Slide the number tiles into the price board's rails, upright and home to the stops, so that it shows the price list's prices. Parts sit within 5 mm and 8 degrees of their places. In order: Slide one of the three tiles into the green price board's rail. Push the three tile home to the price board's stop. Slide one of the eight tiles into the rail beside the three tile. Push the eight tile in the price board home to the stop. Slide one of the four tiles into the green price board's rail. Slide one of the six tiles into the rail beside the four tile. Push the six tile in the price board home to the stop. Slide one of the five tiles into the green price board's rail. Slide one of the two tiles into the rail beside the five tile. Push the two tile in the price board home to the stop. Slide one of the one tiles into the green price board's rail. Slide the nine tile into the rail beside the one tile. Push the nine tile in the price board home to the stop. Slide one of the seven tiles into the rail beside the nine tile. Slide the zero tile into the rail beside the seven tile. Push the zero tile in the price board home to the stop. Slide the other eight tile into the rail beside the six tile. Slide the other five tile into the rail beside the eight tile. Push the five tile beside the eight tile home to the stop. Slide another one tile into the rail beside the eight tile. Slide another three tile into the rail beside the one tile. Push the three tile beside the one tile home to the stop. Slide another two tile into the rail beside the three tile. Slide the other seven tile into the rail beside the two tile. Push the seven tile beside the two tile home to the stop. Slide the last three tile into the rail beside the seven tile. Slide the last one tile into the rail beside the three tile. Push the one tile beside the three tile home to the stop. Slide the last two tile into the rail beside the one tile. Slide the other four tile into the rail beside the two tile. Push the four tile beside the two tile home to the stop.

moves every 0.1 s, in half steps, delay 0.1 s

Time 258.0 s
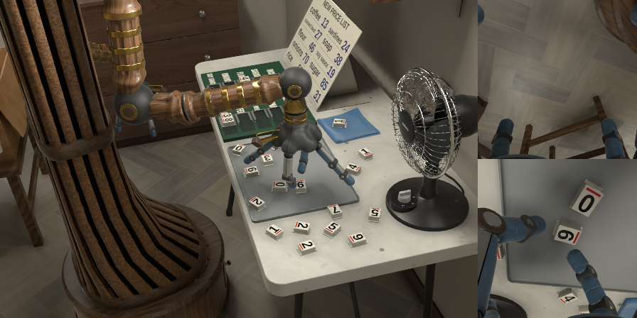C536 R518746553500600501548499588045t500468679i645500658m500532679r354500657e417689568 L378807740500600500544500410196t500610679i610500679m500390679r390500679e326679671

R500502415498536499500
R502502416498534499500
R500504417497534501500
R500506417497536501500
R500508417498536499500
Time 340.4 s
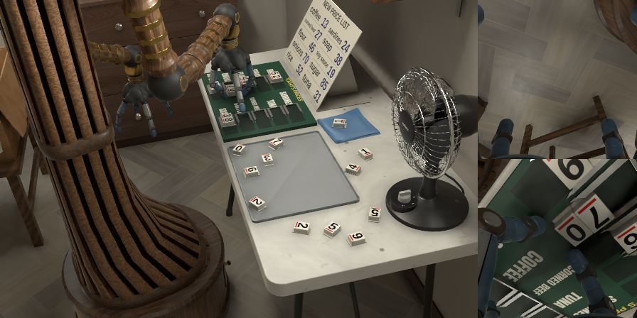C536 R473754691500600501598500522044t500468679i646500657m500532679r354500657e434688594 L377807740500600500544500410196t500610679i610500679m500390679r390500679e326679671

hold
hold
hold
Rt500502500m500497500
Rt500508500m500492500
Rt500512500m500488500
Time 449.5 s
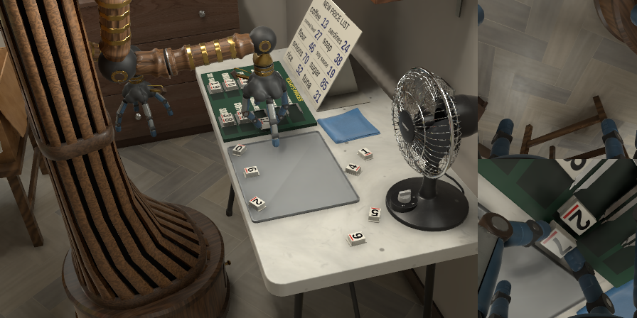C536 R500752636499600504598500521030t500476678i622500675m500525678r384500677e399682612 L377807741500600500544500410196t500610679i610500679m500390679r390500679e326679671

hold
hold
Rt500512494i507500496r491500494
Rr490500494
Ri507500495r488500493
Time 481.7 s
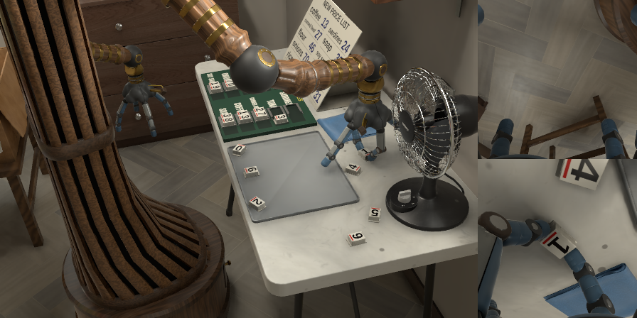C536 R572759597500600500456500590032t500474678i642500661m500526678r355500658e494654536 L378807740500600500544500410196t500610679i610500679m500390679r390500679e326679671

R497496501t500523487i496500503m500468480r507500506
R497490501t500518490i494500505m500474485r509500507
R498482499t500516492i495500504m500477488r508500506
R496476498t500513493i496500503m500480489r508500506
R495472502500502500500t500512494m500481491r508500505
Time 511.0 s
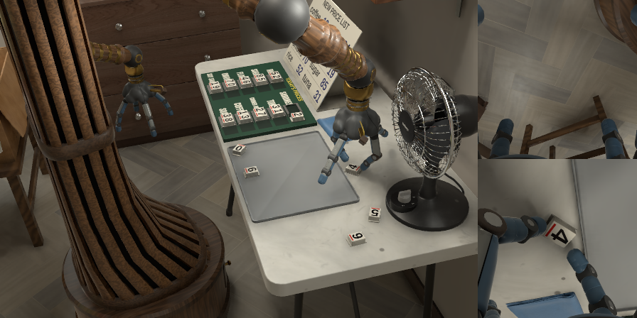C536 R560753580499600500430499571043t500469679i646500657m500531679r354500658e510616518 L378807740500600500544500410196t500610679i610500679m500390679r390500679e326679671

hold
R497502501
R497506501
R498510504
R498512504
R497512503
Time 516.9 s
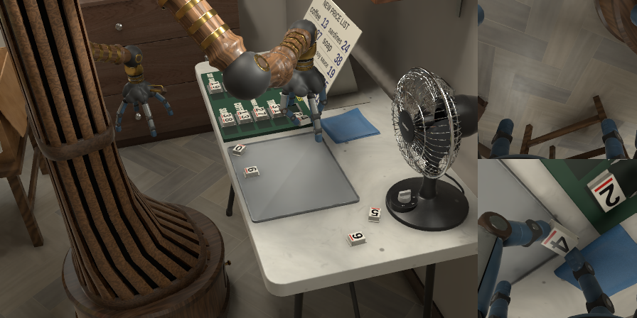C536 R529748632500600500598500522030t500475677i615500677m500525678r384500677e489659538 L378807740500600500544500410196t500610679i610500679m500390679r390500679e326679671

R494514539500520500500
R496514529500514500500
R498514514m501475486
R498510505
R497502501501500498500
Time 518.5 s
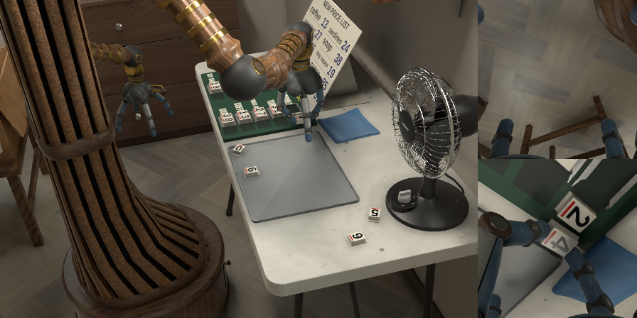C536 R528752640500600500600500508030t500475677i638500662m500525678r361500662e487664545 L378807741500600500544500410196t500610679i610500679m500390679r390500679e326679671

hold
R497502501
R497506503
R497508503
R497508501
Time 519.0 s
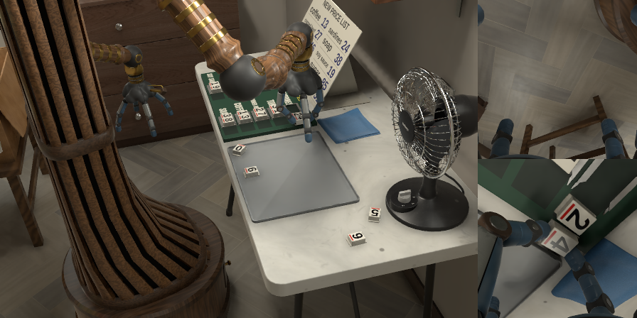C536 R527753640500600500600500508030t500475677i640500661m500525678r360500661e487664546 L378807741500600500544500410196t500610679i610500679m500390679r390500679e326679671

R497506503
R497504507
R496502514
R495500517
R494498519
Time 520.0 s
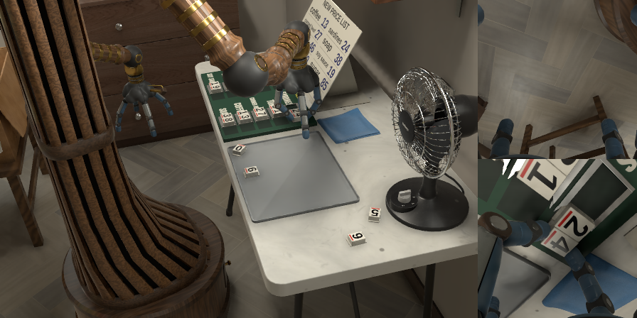C536 R526755648500600500600500508030t500475677i640500661m500525678r360500661e489665553 L378807741500600500544500410196t500610679i610500679m500390679r390500679e326679671

R495498507
hold
hold
Rt500511494m501481490
Rt500504498m500493497
Rt500499500m500501500
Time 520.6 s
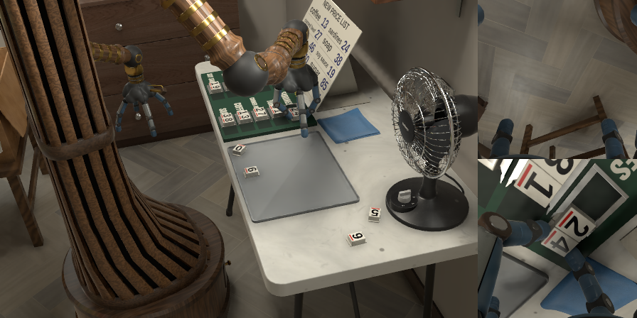C536 R525755649500600500600500508031t500475678i640500661m500525678r360500661e489665553 L378807741500600500544500410196t500610679i610500679m500390679r390500679e326679671

Rt500499500
Rt500499500m500502500
Rt500498500m500502500
Rt500497500m500503500
hold
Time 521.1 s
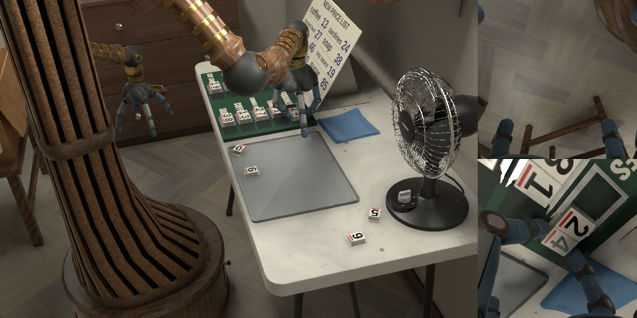C536 R525755649500600500600500508038t500471678i640500661m500529679r360500661e489665553 L378807741500600500544500410196t500610679i610500679m500390679r390500679e326679671

Rt500498500i503500499m500503500r497500499
Rt500498500i504500498r499500500
Ri504500498m500502500r499500500
R499498497t500498501r498500499
R501498494500496500500i502500499r498500499
R501498487500492500500r498500499
R503498484500488500500r498500498
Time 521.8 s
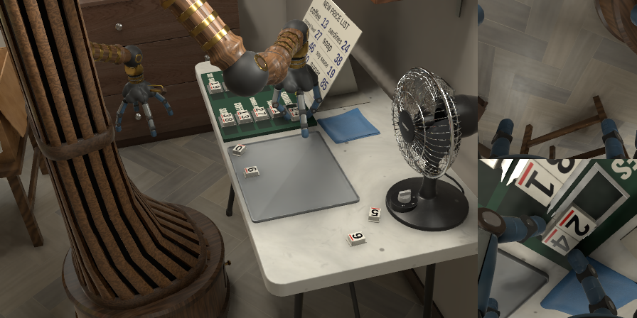C536 R526755648500600500599500510045t500468679i646500657m500532679r356500659e489665552 L378807741500600500544500410196t500610679i610500679m500390679r390500679e326679671

R503498479500486500500
R503498477500486500500
R503500479500492500500
R500500485500496500500
hold
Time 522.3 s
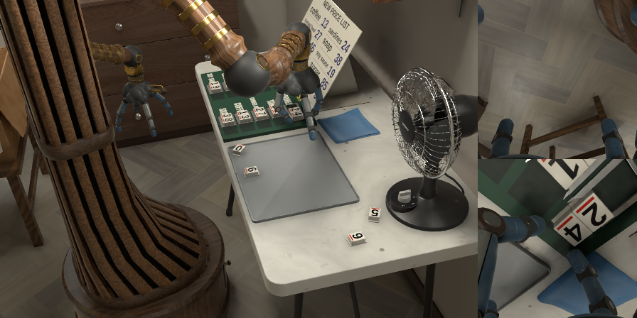C536 R527755643500600500598500521045t500467679i646500657m500532679r355500657e489663548 L378807740500600500544500410196t500610679i610500679m500390679r390500679e326679671

hold
hold
Rt500506500m500495500
Rt500511500m500489500
Rt500512500m500489500
Rt500513500m500488500
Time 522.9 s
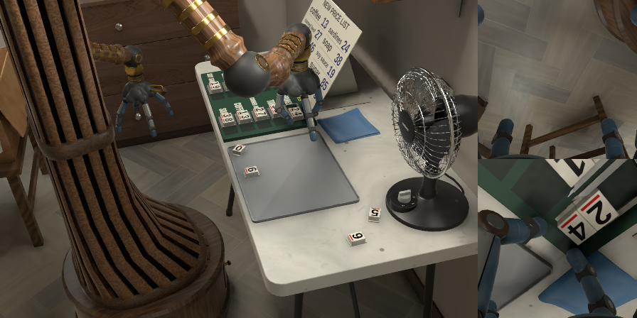C536 R527755643500600500598500521031t500475679i646500657m500526679r354500657e490663548 L378807741500600500544500410196t500610679i610500679m500390679r390500679e326679671

Rt500504499m500496499
Rt500509495i498500502m500487493r501500501
Rt500503500i499500500m500498500r499500500
Rm500498501
Rt500500502i501500499
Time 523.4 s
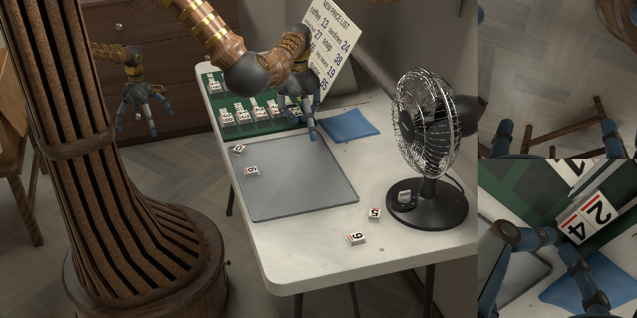C536 R527755643500600500598500521008t500487677i644500660m500514677r353500657e490663548 L378807741500600500544500410196t500610679i610500679m500390679r390500679e326679671

Rt500501499m500499499r501500501
Rt500513492i502500498m500482489r504500503
Rt500500501i504500497m500499501r501500500
Rt500503499i502500498m500495498r501500500
Rt500511493i499500500m500484489r505500504
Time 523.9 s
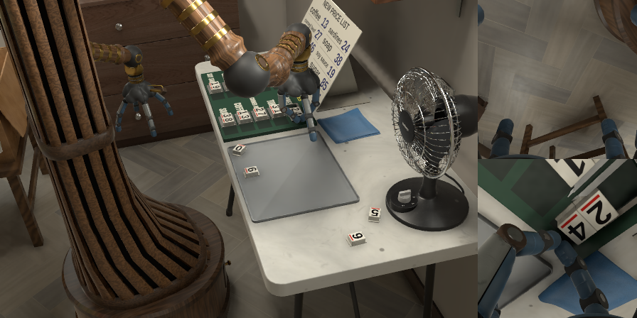C536 R527755643500600500598500521000t500490677i643500660m500510676r356500659e490663548 L378807741500600500544500410196t500610679i610500679m500390679r390500679e326679671

Rt500497502i502500498m500503503r498500499
Rt500502499i499500500m500497499r500500501
R499498502t500509495i494500505m500487492r506500505
R497498507t500496502i502500498m500504503r499500499
R495498515
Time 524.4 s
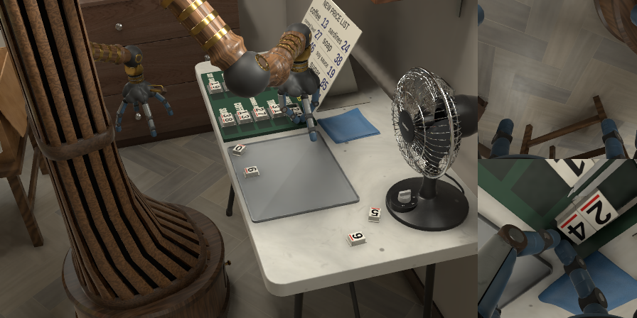C536 R527755643500600500598500521000t500492676i642500660m500507675r357500660e490663548 L378807741500600500544500410196t500610679i610500679m500390679r390500679e326679671

R493496521
R492498523t500498501e510500517
R493498521
R495498522
R495498522
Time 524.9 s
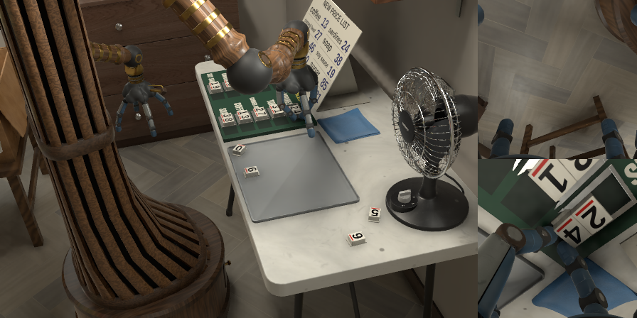C536 R525754648500600500598500521006t500487679i646500657m500513679r354500658e491663552 L378807741500600500544500410196t500610679i610500679m500390679r390500679e326679671

R493498521
R493498516
R495498515
R497500512
R497500507
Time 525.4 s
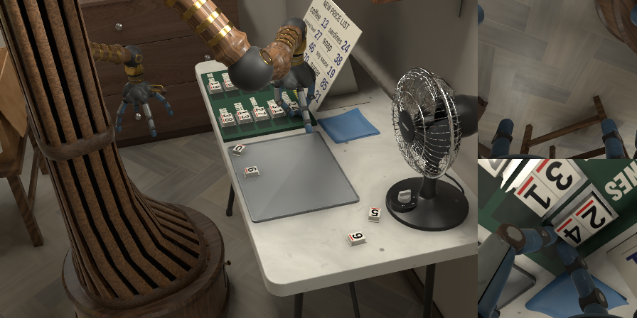C536 R524754654500600500598500521006t500487679i646500657m500513679r354500658e492664557 L378807741500600500544500410196t500610679i610500679m500390679r390500679e326679671

R498498504
Rm501501500
hold
hold
R499494497
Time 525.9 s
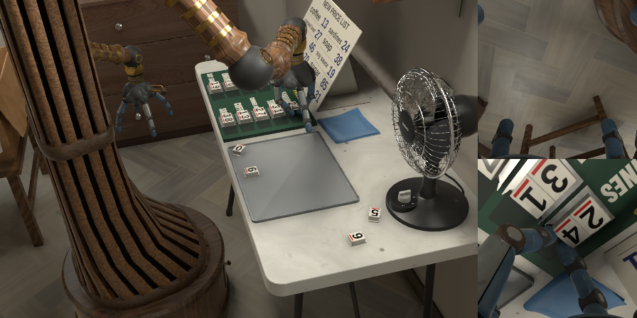C536 R524754655500600500598500521007t500487679i646500657m499513679r354500658e492664557 L378807740500600500544500410196t500610679i610500679m500390679r390500679e326679671

R501488494
R500480491
R500474491
R499476493
R499484497e508492497
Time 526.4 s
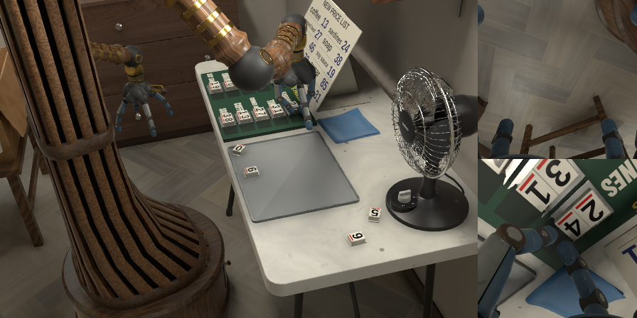C536 R525751653500600500598500521007t500486679i646500657m500513679r354500658e492663555 L378807741500600500544500410196t500610679i610500679m500390679r390500679e326679671

R498490499
R498496499
hold
hold
R496492494t500498500m500502500
R493486486t500492500m500508500
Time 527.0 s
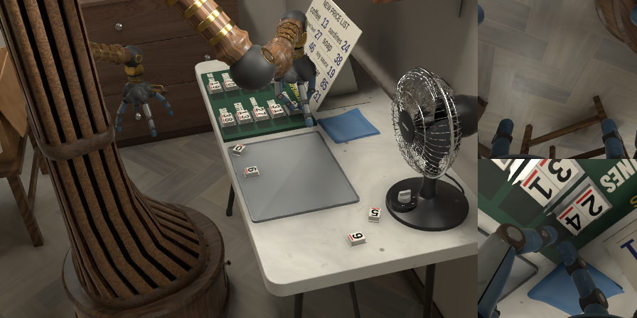C536 R524748653500600500598500521007t500486679i646500657m500514679r354500658e493662554 L378807741500600500544500410196t500610679i610500679m500390679r390500679e326679671

R490476474t500487500m500513500
R484464462t500483500m500517500
R478456446t500482500m500519500
R475450432t500482500m500520500e487482431
R475450423t500482500m500520500
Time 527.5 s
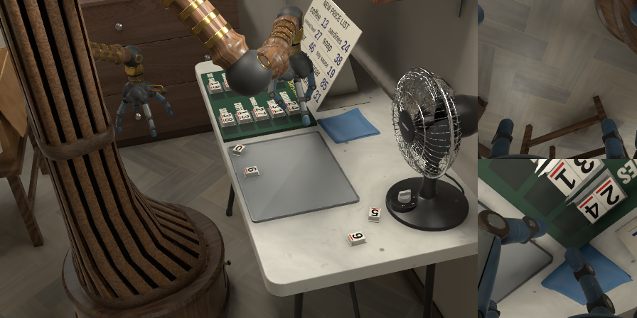C536 R520739642501600501598499521048t500465679i646500657m500533678r354500658e489660540 L378807741500600500544500410196t500610679i610500679m500390679r390500679e326679671

R474452416t500482500m500519501
R473452412t500482500m500519501
R475452408t500483500m500519500
R475458408t500483500m500519500e470460419
R474462410t500483500m500519500
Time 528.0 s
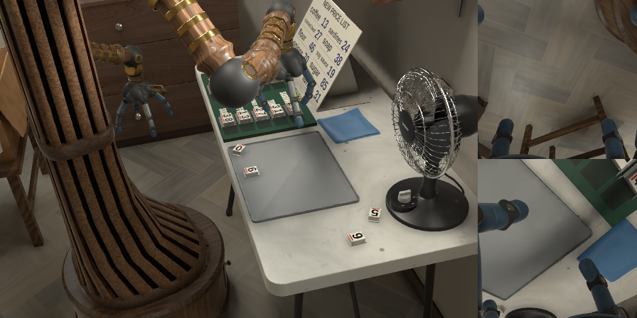C536 R514726619501600501598499521104t500437679i646500657m500562679r354500658e480652516 L378807740500600500544500410196t500610679i610500679m500390679r390500679e326679671

R474462410t500482500m500519500
R474462410t500482500m500519500
R475464413t500482499m500519499
R474468414t500483499m500518499
R475472413t500483500m500518500
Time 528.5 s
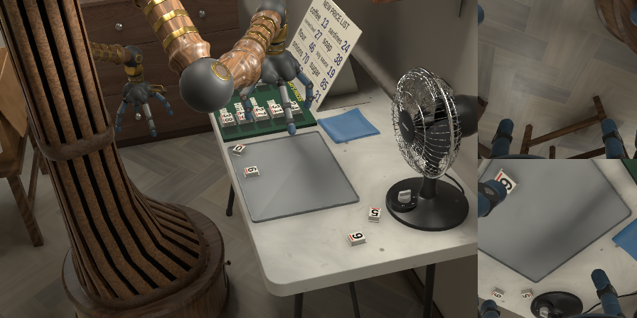C536 R507716594501600501598499521161t500409679i646500657m500590679r354500658e466639495 L378807740500600500544500410196t500610679i610500679m500390679r390500679e326679671

R474476414t500487501m500517500e442440437
R478480427t500492501e470420443
R481488444t500493500e500408452
R488494462t500496499e510426467
R494496478t500498499e508452482
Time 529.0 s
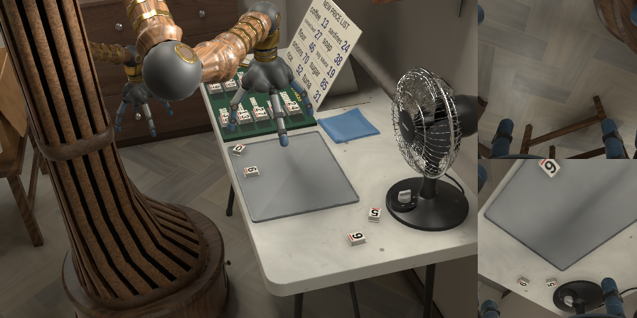C536 R502711574501600500598499521195t500391679i646500657m500610679r354500658e459619481 L378807740500600500544500410196t500610679i610500679m500390679r390500679e326679671

R498496490
hold
hold
hold
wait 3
R497498503
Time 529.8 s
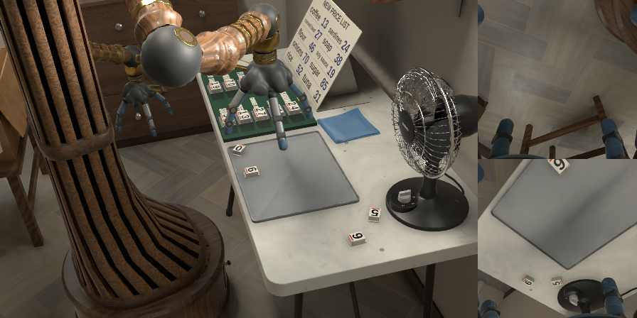C536 R501711572500600500598500521195t500390679i646500657m500610679r354500658e459616480 L378807740500600500544500410196t500610679i610500679m500390679r390500679e326679671

hold
hold
hold
hold
hold
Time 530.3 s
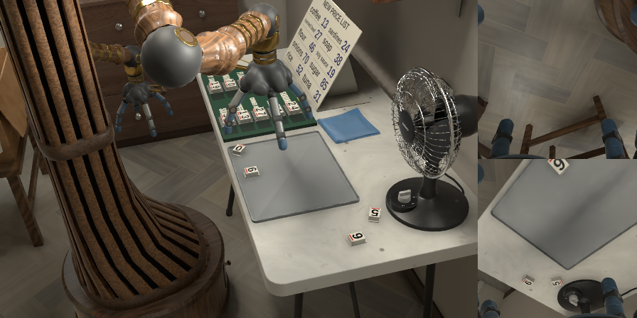C536 R501711572500600500598500521195t500390679i646500657m500610679r354500658e459616480 L378807740500600500544500410196t500610679i610500679m500390679r390500679e326679671

hold
hold
hold
hold
hold
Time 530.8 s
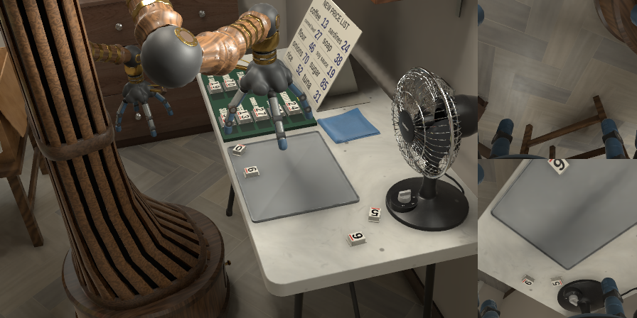C536 R501711572500600500598500521195t500390679i646500657m500610679r354500658e459616480 L378807740500600500544500410196t500610679i610500679m500390679r390500679e326679671

done
